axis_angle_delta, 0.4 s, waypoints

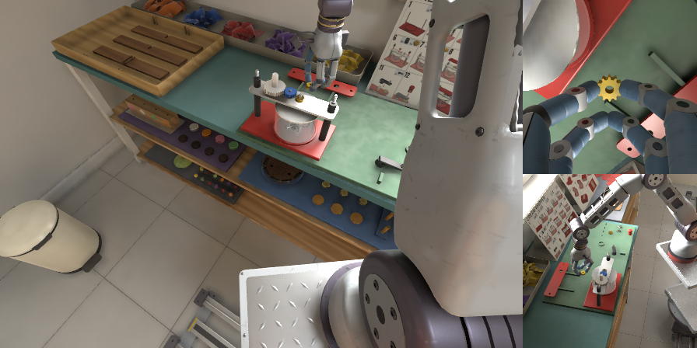R 882 -27 113, 1 0 -100, 99 13 1, 17, tips 18 -17 146, 18 17 146, -18 3 146, -18 -7 146. Head -5 56. Camera 301 184 534, 55 -5 -83, -9 -100 0

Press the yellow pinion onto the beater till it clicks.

position: -4.3 2.3 7.4; rotation: 0.00 0.04 -1.00 7.9; gripper: 0.3; thumb: 0.0 1.0 -0.5; index: 0.0 -1.6 -0.6; middle: 0.0 -1.8 -0.9; ring: 0.0 1.7 -0.9
